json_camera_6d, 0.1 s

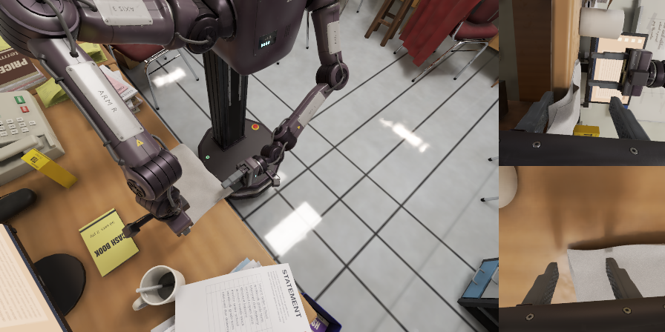R -200 160 655, -7 47 88, -70 -65 29, 60. L -75 76 745, -75 56 -35, 6 -48 -88, 70. Camera 712, 6 -48 -88
{"right": {"position": [-0.200, 0.160, 0.655], "rotation": [-0.706, 0.599, -0.378, -0.705, -0.648, 0.288], "gripper": 0.060}, "left": {"position": [-0.075, 0.076, 0.745], "rotation": [0.660, 0.678, -0.325, 0.058, -0.477, -0.877], "gripper": 0.070}}

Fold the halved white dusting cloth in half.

{"right": {"position": [-0.200, 0.165, 0.673], "rotation": [-0.700, 0.606, -0.379, -0.710, -0.648, 0.276], "gripper": 0.060}, "left": {"position": [-0.075, 0.077, 0.747], "rotation": [0.659, 0.680, -0.322, 0.061, -0.474, -0.878], "gripper": 0.030}}
